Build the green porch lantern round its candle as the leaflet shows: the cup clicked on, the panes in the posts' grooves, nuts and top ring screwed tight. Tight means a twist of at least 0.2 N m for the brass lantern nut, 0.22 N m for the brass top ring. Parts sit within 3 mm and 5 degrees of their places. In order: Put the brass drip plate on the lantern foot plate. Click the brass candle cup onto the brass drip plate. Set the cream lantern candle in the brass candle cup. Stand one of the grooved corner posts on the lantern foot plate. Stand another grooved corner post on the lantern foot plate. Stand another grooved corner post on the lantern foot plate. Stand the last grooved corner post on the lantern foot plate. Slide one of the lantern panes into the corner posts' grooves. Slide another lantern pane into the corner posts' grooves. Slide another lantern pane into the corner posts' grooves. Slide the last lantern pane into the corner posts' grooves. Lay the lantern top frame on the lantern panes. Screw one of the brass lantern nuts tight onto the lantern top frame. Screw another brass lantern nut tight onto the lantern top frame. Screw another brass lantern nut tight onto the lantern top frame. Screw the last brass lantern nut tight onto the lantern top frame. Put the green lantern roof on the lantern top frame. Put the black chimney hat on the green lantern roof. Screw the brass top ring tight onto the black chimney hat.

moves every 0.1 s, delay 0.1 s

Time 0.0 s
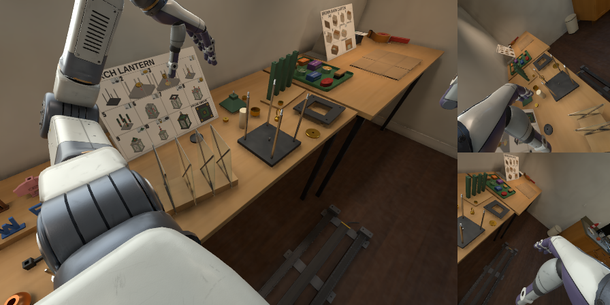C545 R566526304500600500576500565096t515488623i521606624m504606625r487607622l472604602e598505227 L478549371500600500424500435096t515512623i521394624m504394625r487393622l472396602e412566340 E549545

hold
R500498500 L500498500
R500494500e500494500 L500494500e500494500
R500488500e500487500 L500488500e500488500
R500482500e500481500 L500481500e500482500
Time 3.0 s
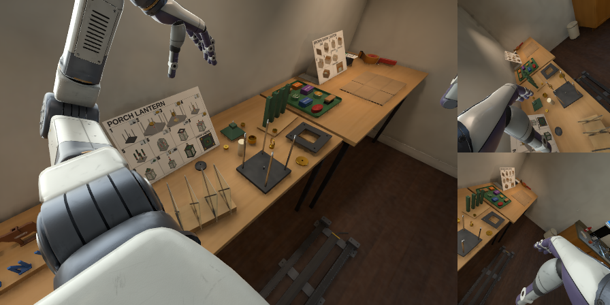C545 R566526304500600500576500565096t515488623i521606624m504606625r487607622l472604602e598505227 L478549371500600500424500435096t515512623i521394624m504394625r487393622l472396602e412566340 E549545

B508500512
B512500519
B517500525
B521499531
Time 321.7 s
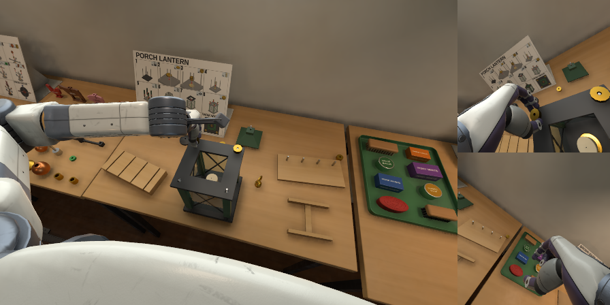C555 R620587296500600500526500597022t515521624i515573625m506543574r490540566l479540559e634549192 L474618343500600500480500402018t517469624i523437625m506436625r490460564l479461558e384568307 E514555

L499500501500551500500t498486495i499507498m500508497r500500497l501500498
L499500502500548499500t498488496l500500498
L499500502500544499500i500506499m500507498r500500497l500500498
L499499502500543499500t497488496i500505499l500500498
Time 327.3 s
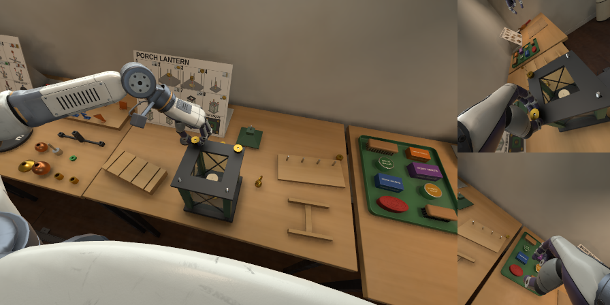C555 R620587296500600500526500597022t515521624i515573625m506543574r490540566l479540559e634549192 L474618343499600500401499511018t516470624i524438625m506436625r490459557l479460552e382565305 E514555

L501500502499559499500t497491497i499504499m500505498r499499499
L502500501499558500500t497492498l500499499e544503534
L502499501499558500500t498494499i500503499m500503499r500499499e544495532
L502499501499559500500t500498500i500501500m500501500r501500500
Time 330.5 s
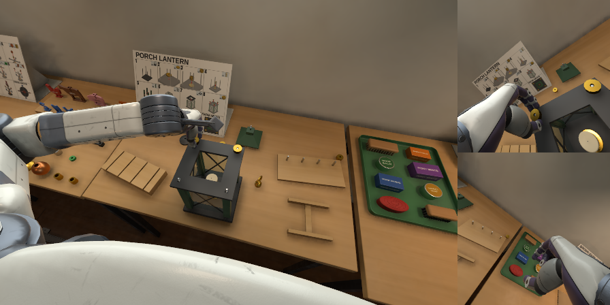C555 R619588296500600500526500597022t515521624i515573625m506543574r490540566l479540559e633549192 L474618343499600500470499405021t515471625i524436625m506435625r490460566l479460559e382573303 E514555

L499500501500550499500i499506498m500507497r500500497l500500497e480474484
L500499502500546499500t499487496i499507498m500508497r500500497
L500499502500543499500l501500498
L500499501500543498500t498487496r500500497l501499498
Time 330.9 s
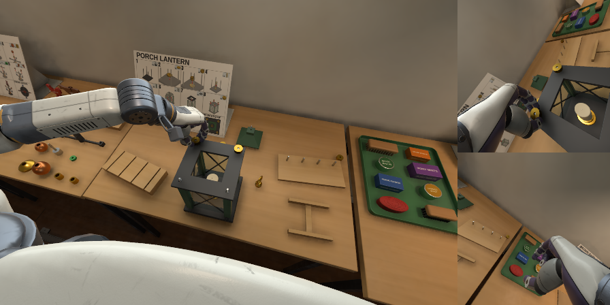C555 R620588296500600500526500597022t515521624i515573625m506543574r490540566l479540559e634549192 L474618343499600500416499445017t517468624i523437624m506436624r491460562l479460556e378565299 E514555

L500499501500542498500l501499498
L501499501500545499500r499500497l500500498
L501499501500550500500t497487496l500500498
L501499501499554500500t498493498i500503499m500503499r500500499l500500499
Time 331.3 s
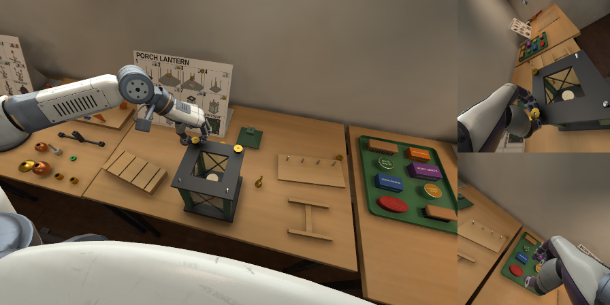C555 R620587296500600500526500597022t515521624i515573625m506543574r490540566l479540559e634549192 L474618343499600500400499504017t518468624i523437625m506436624r490460559l479460554e383568305 E514555

L501499501499556499500t499500500i500501500m500499500r501500501l500500501
L502499501499544499500t499502500i500498500m500497500e530505526
L502499501500524500500t497504500i500496500m500495500
L501500500t496507500i500493500m500493500r500500502l501500502
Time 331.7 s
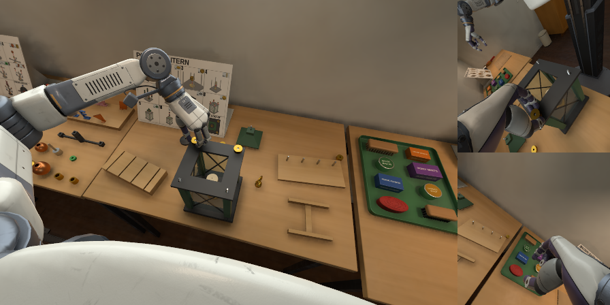C555 R620588296500600500526500597022t515521624i515573625m506543574r490540566l479540559e634549192 L474618343500600500422500562020t520470624i523436625m506435624r491460559l479460554e392570313 E514555

Lt497508500i500492501m500495501l500500502
Lt498506501i500496501r499500502
Lt498503500r499500502l500500502
Lm500499500l500500502
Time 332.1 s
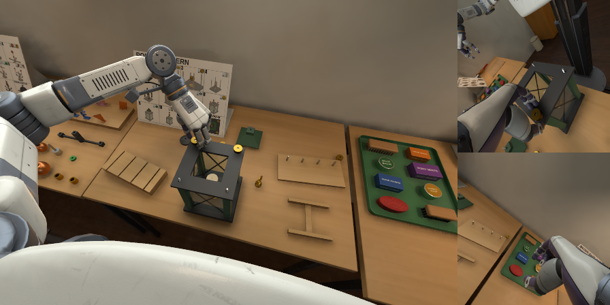C555 R620587296500600500526500597022t515521624i515573625m506543574r490540566l479540559e634549192 L474618343500600500426500567035t516478624i523428626m506428625r491460561l479460556e394570315 E514555

Lr500500502
Lr500500502l500500502
Lr500500502
L501500500r500500502l500501501
hold
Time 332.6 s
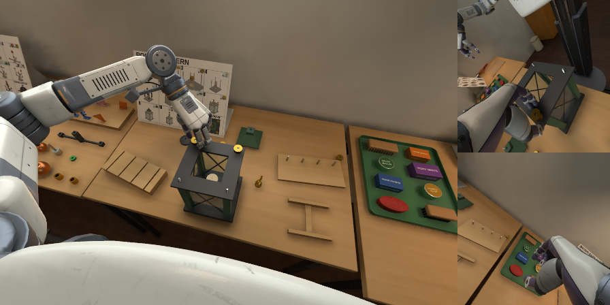C555 R620587296500600500526500597022t515521624i515573625m506543574r490540566l479540559e634549192 L474618343500600500426500567036t515479624i523428626m506427625r490460565l479460559e394570315 E514555

hold
hold
Lt500495500i500507499m500506500
Lt500489500i500512499m500512500
Lt500489500i500508500
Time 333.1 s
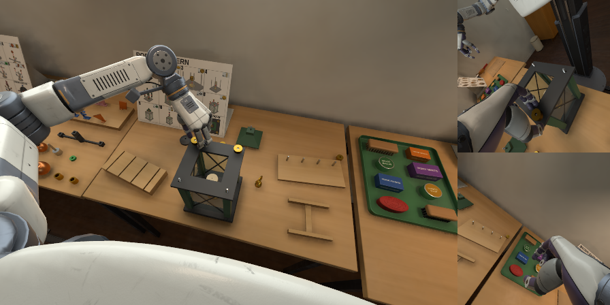C555 R620587296500600500526500597022t515521624i515573625m506543574r490540566l479540559e634549192 L474618343500600500426500567031t515477624i523432625m506430625r490460566l478461559e394570315 E514555

Lt500494500i500504500m500505500
Lt501496499m500501499
L500500500t502484495i499508497m500507497r500499498l501500498
L500500500500501500500t502478492i499511496m500510495r500500497
L500500500500507500500l501499497
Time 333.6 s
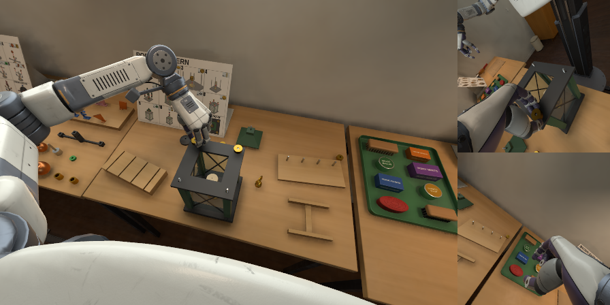C555 R620587296500600500526500597022t515521624i515573625m506543574r490540566l479540559e634549192 L474618344500600500426500567018t515471624i524437625m506438625r490460565l479461558e394570315 E514555

L501499500500515500500t502478493i498512497m499510496r500500497
L501499500500519500500t502477492i498512496m499511496r500500497l501500498
L501499500500519500500t501474490i497514495m499512495r500500497l500500498
L501499500500519500500t500473489i497515494r500500497l500500498
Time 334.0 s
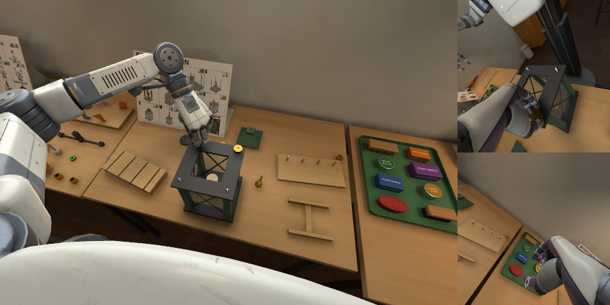C555 R620587296500600500526500597022t515521624i515573625m506543574r490540566l479540559e634549192 L474618344500600500441500581016t518470624i524438625m505440625r490460561l479460555e398571317 E514555

L501500500500520500500t498473489i497515495l500500498
L501500500500520500500t497475490i498515495r500499497l500499498
L501499499500518500500t495476491i498515495m501509496l500499498
L501499499500514500500t494477492i498514495
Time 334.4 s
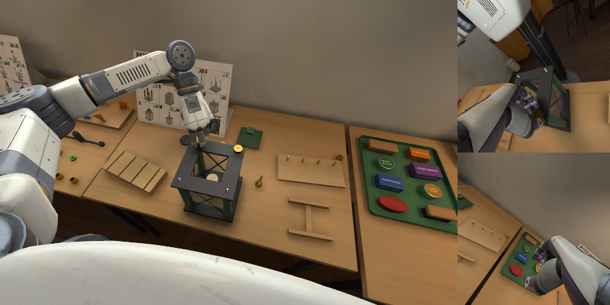C555 R620587296500600500526500597022t515521624i515573625m506543574r490540566l479540559e634549192 L475618344500600500465500594015t520469624i524437625m505440625r491460558l479460553e404571321 E514555

L501499499500510500500t494478492m501508496r499499499l500499499
L500499499500507500500t493479493i498513496m500508497l500499499e505496504
L501500500500507500500t492480493i499512496m500507497r499499499
L501500500500507500500t492481493i499511496r500498499
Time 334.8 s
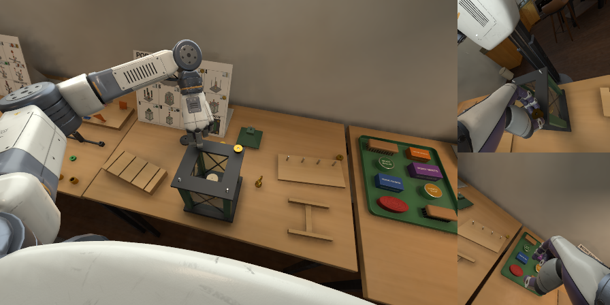C555 R620587296500600500526500597022t515521624i515573625m506543574r490540566l479540559e634549192 L475618344500600500478500598016t520470624i523438625m506440625r490459557l478458551e407571323 E514555

L501500500500507500500t491481493m500506497
L501500500500507500500t490482493
L501500500500507500500t490480493m500507497e505495504
L501499500500507501500t491478492i498512496m500508497
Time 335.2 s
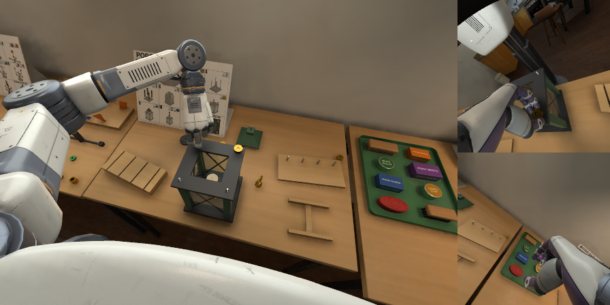C555 R620587296500600500526500597022t515521624i515573625m506543574r490540566l479540559e634549192 L475618344500600500488500599016t519470624i524438625m506439625r490457556l478458551e409570324 E514555

L501499500500507500500t491476491i498513496m500509496
L501500500500507500500e504494503
L501500499500506500500t494482494i498510497m500507497
L502500499500504500500t497494498i499503499m500503499
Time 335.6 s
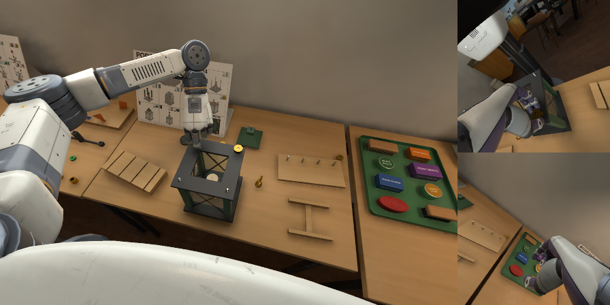C555 R620587296500600500526500597022t515521624i515573625m506543574r490540566l479540559e634549192 L475618343500600500498500600016t519470624i524438625m506439625r490457556l478458551e411568326 E514555

Lt500501500i500499500m500499500
L501500500t499503500i500497500m500496500
Lt498505500i500495500m500494500
Lt496507500i500492500m500490500r500502504l500502504
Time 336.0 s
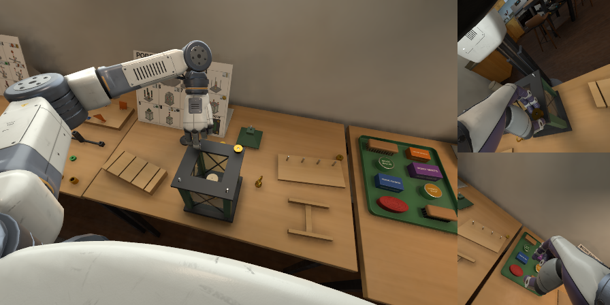C555 R620587296500600500526500597022t515521624i515573625m506543574r490540566l479540559e634549192 L475618343500600500499500600022t520473624i524435625m506437625r490457556l478458551e411568326 E514555

Lt496506500i500494500m500493500r500501503l500501503
L500500500t497503500r500502507l501502506
L500500500500496500500t498500500l500500503
L499500500500477500500r500500504l500500503
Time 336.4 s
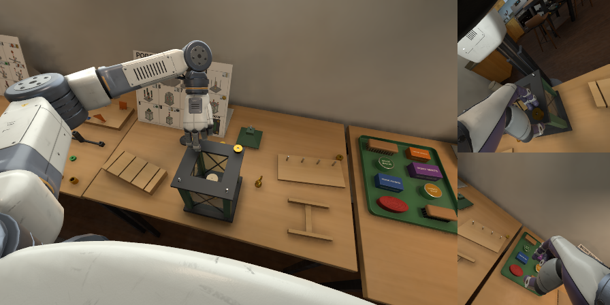C555 R620587296500600500526500597022t515521624i515573625m506543574r490540566l479540559e634549192 L475618343500600500497500600035t516478624i524429625m506429625r490459563l479460556e411568326 E514555

L498500500500456500500r500500502l500500502e467499483
L498500500500445500500r500500502
L498499500500446500500
L499499499500464499500r500500502l500500501
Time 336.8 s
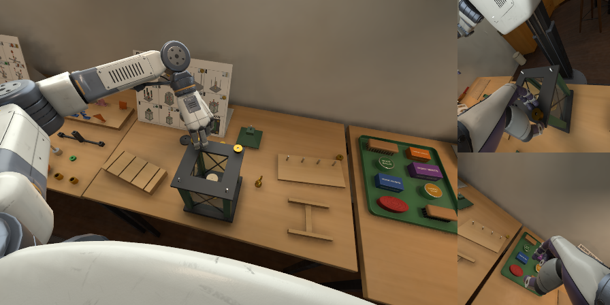C555 R620587296500600500526500597022t515521624i515573625m506543574r490540566l479540559e634549192 L475618344500600500442500582034t516478624i524429625m506429625r490459565l478460558e401568320 E514555

hold
hold
L501501501500500500500t499494500i500506500m500505500l501501501
Lt500497500i500503500m500501500
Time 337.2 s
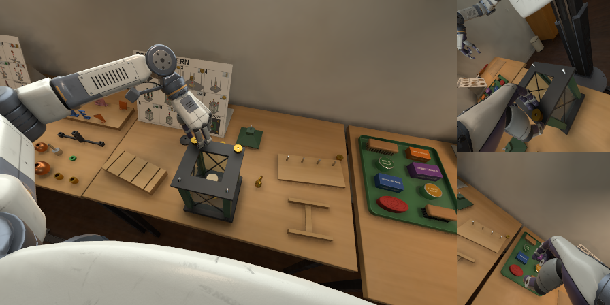C555 R620587296500600500526500597022t515521624i515573625m506543574r490540566l479540559e634549192 L474618343500600500426500567032t515477624i524430625m506430625r490459566l478460559e393568315 E514555

Lt501487497i499507498m500506498r500500498l501500499
Lt500496500i500505500m500504500r500501500l500500499
Lt500502501l500499500
Lt500503501m500502502r500500501l500500501
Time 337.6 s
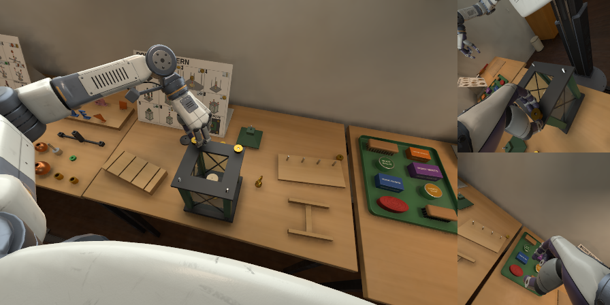C555 R620587296500600500526500597022t515521624i515573625m506543574r490540566l479540559e634549192 L474618344500600500426500567022t515472624i524436625m506435624r490460566l479461559e394568315 E514555

L501499499500501500500i500499500m500504501
L500500500500508500500t500497500i500501500m500502500
L500500501500515500500t501483496i499508498m500506497r500500498l500500499
L501500501500518500500t503471490i498515495m500510494r500500497l500500497
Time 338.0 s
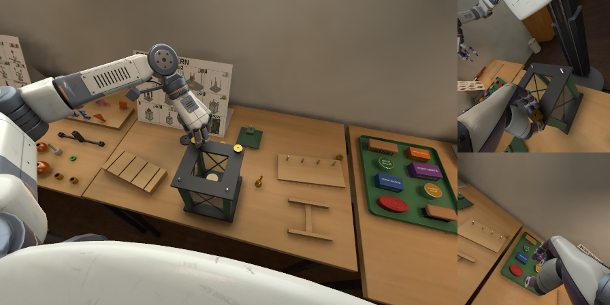C555 R620587296500600500526500597022t515521624i515573625m506543574r490540566l479540559e634549192 L474618344500600500433500575019t515472625i524437625m506438625r490460566l479461560e396568317 E514555

L502500500500519500500t503471489i498515495m500512494l501500497e515498511
L501500500500519500500t502471489i497517494r500500497
L501499500500519500500t501471488m499511495r500500497l501499498
L501499499500520501500t499472489m499510496l500500498
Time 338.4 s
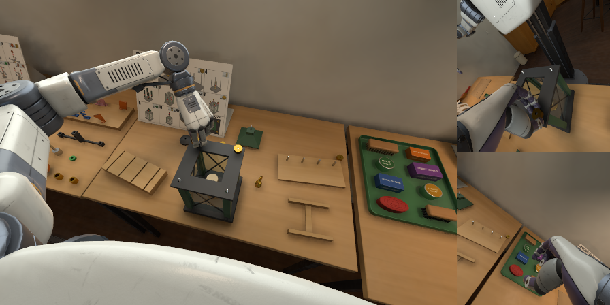C555 R620587296500600500526500597022t515521624i515573625m506543574r490540566l479540559e634549192 L475618344500600500456500590016t519470624i524437626m506441624r490460562l479460556e402568321 E514555

L501499499500520500500t497474490i497517494m500508497r500500497l500500498
L501500499500520500500t496476491i498516494m501506497r500500497l500500498
L500500499500518500500t494478492i498515495m501504498l500499498
L500499499500514501500t492480493i498514495m501503498r500499497l500499498
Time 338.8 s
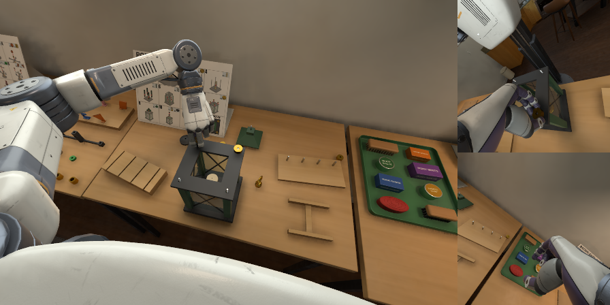C555 R620587296500600500526500597022t515521624i515573625m506543574r490540566l479540559e634549192 L475618343501600500479500598015t521469624i525437626m505442624r491460559l479460554e407568323 E514555

L499499499500510501500t491482494m501502499l500499498
L499499499500508500500t490483494i497513496m501501499
L499499499500507500500t489483494r499499499l500499499e502494502
L499499499500506500500m501500500l500499499
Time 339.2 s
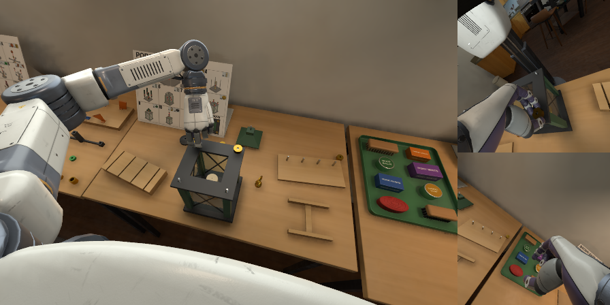C555 R620587296500600500526500597022t515521624i515573625m506543574r490540566l479540559e634549192 L475618343500600500494501600016t520470624i524436626m506442624r490459557l478459552e410568325 E514555

L499499499500506500500t495488497i498510497
Lt498496499i500504499m500501500r501500500
Lt501501500i500499500m500499500l500501501
L499500500501501501500t500503500i500497500m500497500
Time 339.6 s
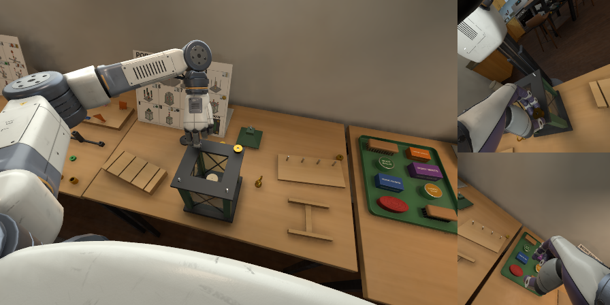C555 R620587296500600500526500597022t515521624i515573625m506543574r490540566l479540559e634549192 L475618343501600499499501600017t521471625i524436626m506442624r490459557l478458551e411567326 E514555

L499500500t500504500i500495500m500494500
Lt496508500i500491500m500488501r499500503l500500502
Lt495505500i500494500m501487501r499501504l500500503
Li499498499m501492501r499501507l500501503
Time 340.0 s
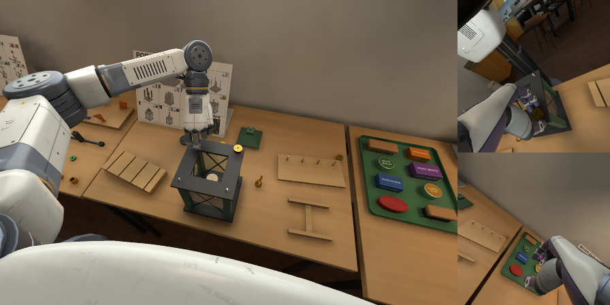C555 R620587296500600500526500597022t515521624i515573625m506543574r490540566l479540559e634549192 L475618343500600500499500600034t518478625i524428626m506431625r490459559l478459553e411567326 E514555

Lt497500500m500498501
Lr500500504l501502504
L500500500500496500500m500501500r500500502e497498499
L500500500500477500500r500500502e485499493
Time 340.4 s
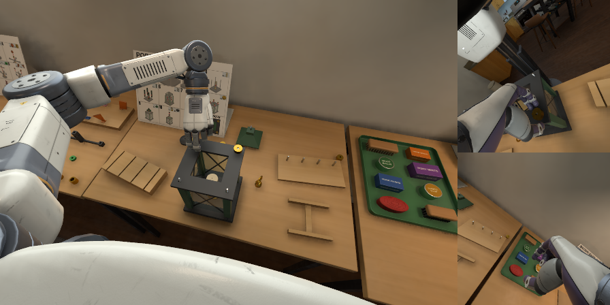C555 R620587296500600500526500597022t515521624i515573625m506543574r490540566l479540559e634549192 L475618343500600500498500600034t516478625i523429625m506428626r490460565l478461558e411566326 E514555

L499500500500456500500l500500502
L498500499500445499500e458499476
L497500500500446499500
L498499500500465499500
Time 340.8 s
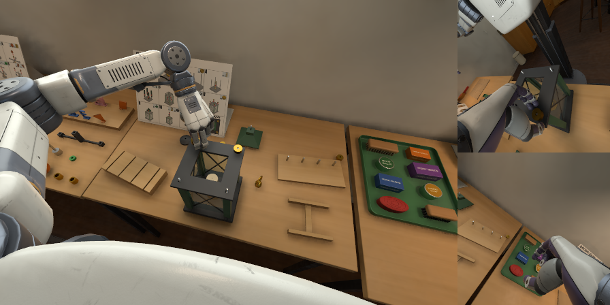C555 R620587296500600500526500597022t515521624i515573625m506543574r490540566l479540559e634549192 L475618344499600500435500576034t516478625i523429625m506429625r490460566l478461560e397566318 E514555

L500499500500485499500
L502500500
Lt499494500i500505500m500506500
Lt499488500i500511500m500511500
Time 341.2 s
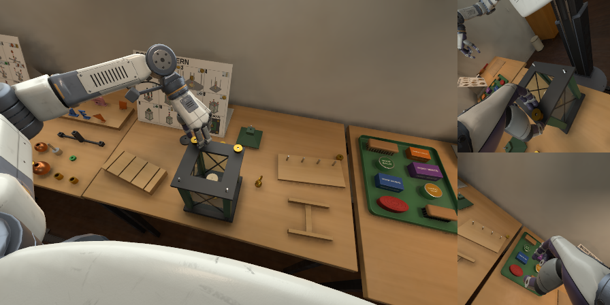C555 R620587296500600500526500597022t515521624i515573625m506543574r490540566l479540559e634549192 L474617343500600500426500567032t515477625i523430625m506430625r490460566l478461560e393566315 E514555

Lt500496499i500501500m500501499
Lt501486496i499505499m500505498r500500498l501500498
Lt503476491i499508497m499508496r500500497
Lt504468487i498514495m499514494r500500497l501499497
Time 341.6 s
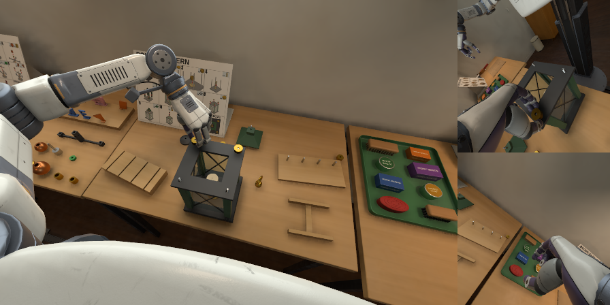C555 R620587296500600500526500597022t515521624i515573625m506543574r490540566l479540559e634549192 L474618344500600500426500567019t515470624i523436625m506437624r490460565l479461558e394566315 E514555

Lr500500497l501499497
Lt504469487i498513495m500513495r500500497
L501499499500501500500r500500497l500500498
L502499499500508500500i499513496r500500497l500500498
L502499499500515500500l500500498
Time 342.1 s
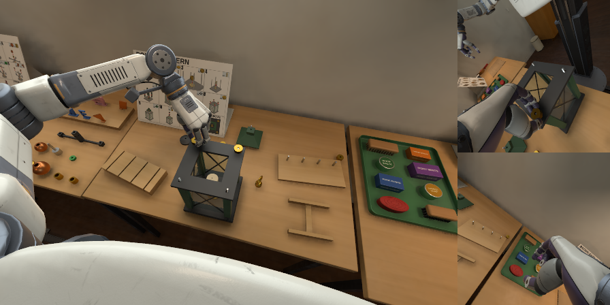C555 R620587296500600500526500597022t515521624i515573625m506543574r490540566l479540559e634549192 L474618344500600500426500567017t515469624i523437624m506437624r490460561l479460555e394566315 E514555

L502499499500519500500t503469487r500499497l500499498
L502499499500519500500
L501499499500520500500
L501499498500520500500t502471488m499509496r500499498l500499499e516496511
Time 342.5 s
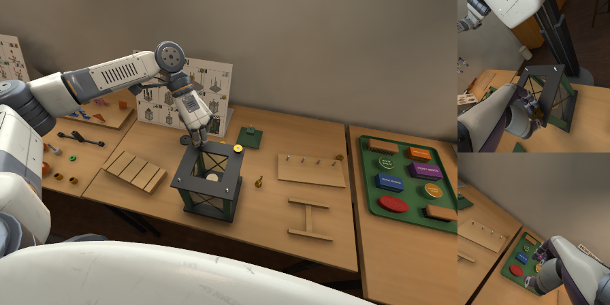C555 R620587296500600500526500597022t515521624i515573625m506543574r490540566l479540559e634549191 L475618344501600500446500584015t516469624i524436625m506440624r490459558l478459552e400567320 E514555

L501499498500520501500
L500499498500519501500t500472489m500506497r500499499l500499499
L500499498500515500500t499474489r500498499
L499499498499510500500t497474490m500504498
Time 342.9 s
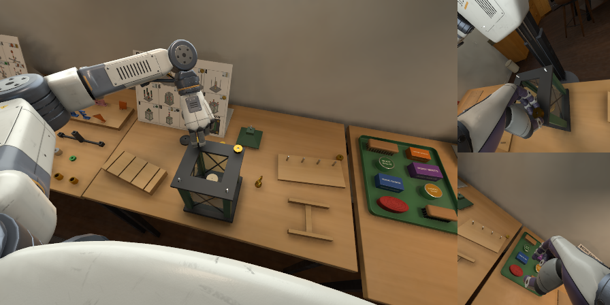C555 R620587296500600500526500597022t515521624i515573625m506543574r490540566l479540559e634549191 L475618344500600500468500595015t519468624i524435625m506441623r490458556l478458551e405566323 E514555

L499499498500508500500t496475490i498514495
L499500498500508501500t495475490m500503498
L499500498500508501500
L499499498500507500500t494476490
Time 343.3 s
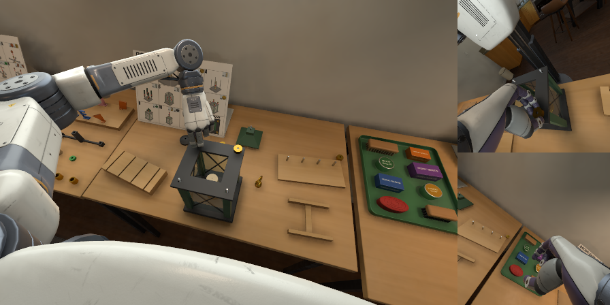C555 R620587296500600500526500597022t515521624i515573625m506543574r490540566l479540559e634549191 L475618344500600500480500598015t520468624i522435625m506442623r490457556l478458551e408566324 E514555

L499499498500507500500t494475489
L499500499500499500500
Lt493474490
hold
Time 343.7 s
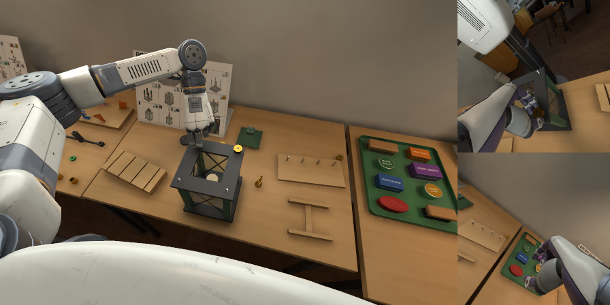C555 R620587296500600500526500597022t515521624i515573625m506543574r490540566l479540559e634549191 L475618344500600500482500598015t519468623i522434625m506441623r490457556l478458551e408566324 E514555

Lt493475490
hold
Lt496482494i500511497m500503499
Lt499495499i500503500m500501500
Lt501501500i500499500m500499500
L500500499t500503500i499497500m500496500
Lt500506499i500494499m500493500
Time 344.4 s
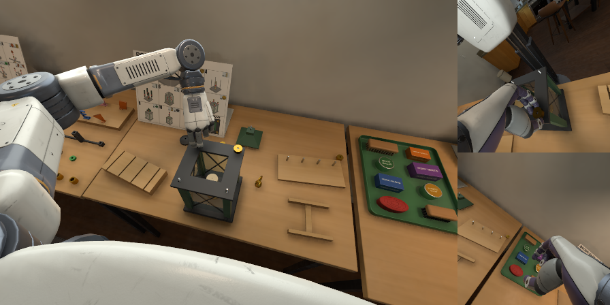C555 R620587296500600500526500597022t515521624i515573625m506543574r490540566l479540559e634549192 L475618344500600500482500598020t519471624i523433625m506440623r490457556l478458551e408567325 E514555

L500500500t498511500i500489500m500486502r500501502l500500503
Lt497510500i501494500r500502506l501502505
Lt497506500r500502504l501503504
Lt498501500i501501500r500502506l501502504
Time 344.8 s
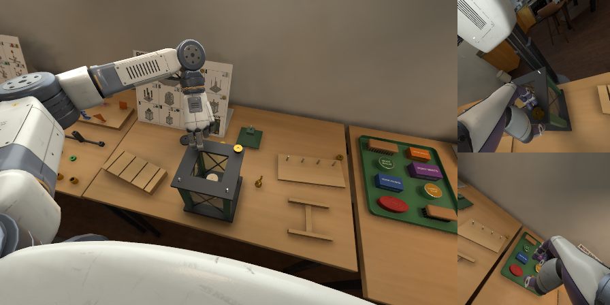C555 R620587296500600500526500597022t515521624i515573625m506543574r490540566l479540559e634549192 L475618344500600500482500598040t516481624i523424625m506427625r490458560l478459555e408567325 E514555

Lr500501505l500500503
hold
Ll500500502
Lr500500501
hold
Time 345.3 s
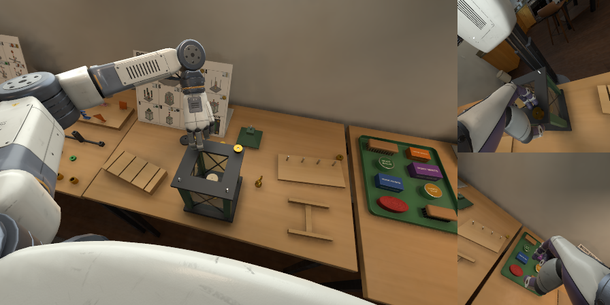C555 R620587296500600500526500597022t515521624i515573625m506543574r490540566l479540559e634549192 L475618344500600500482500598040t515481624i524425625m506426625r490460566l479461559e408566325 E514555

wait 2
Rt500496501i501505502m500500506
Rt500485502i500516502m499503522
Rt500475500i506526500m498525543
Rt500472498i507524498m498558544
Rt500480497i505514498m500559527
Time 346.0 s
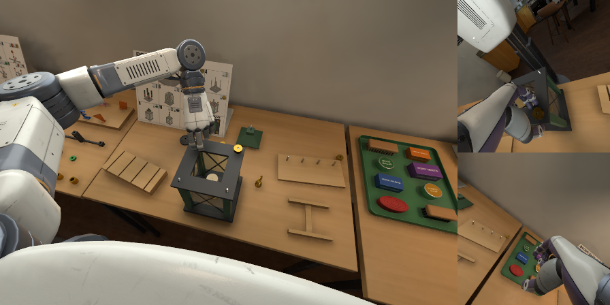C555 R620587296500600500526500597056t515503626i518594627m505555609r490540566l479540559e634549192 L475618344500600500482500598040t515481624i524425625m506426625r490460566l479461559e408566325 E514555

Ri504508498m502533507
Rm502514499
hold
R500503503500499500500t500506501i501491501m500493500 Lt500502500i500498500m500498500
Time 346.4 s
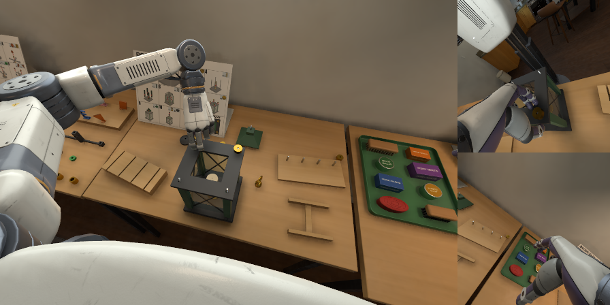C555 R620587296500600500526500597096t515488623i523606624m506603625r490540566l479540559e634549192 L475618344500600500482500598040t515481624i524425625m506426625r490460566l479461559e408566325 E514555

R498517515500495500500t500511501i500484501m500488500
R497531529500492500500t500515501i500485501m500488500 L500498500
R497540537500490500500t500513500i500488500m500488500 L500493501
R497541539500489500500t500512500i500488500m500488500 L500487501
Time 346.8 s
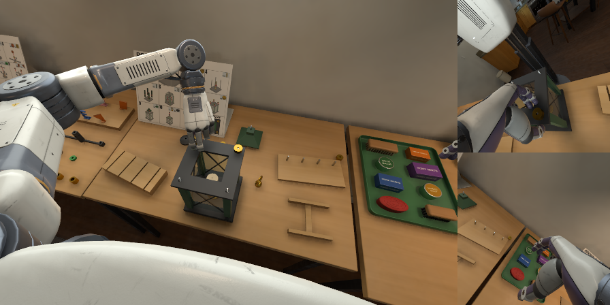C555 R619596304500600500518500598075t515501624i524590625m506592625r490540566l479540559e637550201 L475617344500600500482500598044t515483624i524424625m506424625r490460566l479461559e408566325 E514555

R496541538500488500500t500513500i500488500m500488500 L500482500
R495540537501488500500t500502500i500498500m500496500 L498482499500498500500
R496541538501488500500t501511499i500497499m500496499r500500499l500500499 L490484500500491500500
R496542539501488499500t500503500i500496500m500495500r500499500l500499500 L481488501500485500500
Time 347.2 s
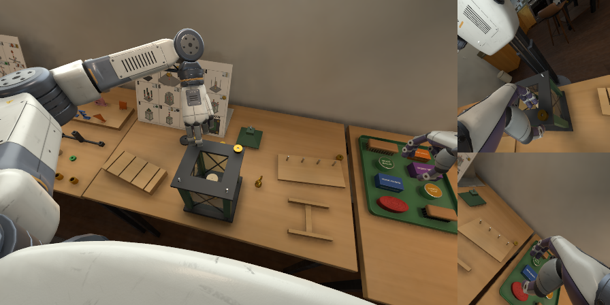C555 R617613319500600500501500600054t515511624i524580625m506581625r490540566l479540559e640554218 L474610344500600500480500598044t515483624i524423625m506424625r490460566l479461559e406564324 E514555

R495542539500489499500t500504500i500495500 L476489502500481500500
R495541538500489500500t500503500i500498500m500498500e495516545 L475489501500481500500
R496540538501488500500t501517497i499493499m500493498r500501498l500501498e493515543 L476489501500481500500
R497541538501488500500t499500500i500499500m501500500r500501500l500501500 L477489501500481500500e473492480
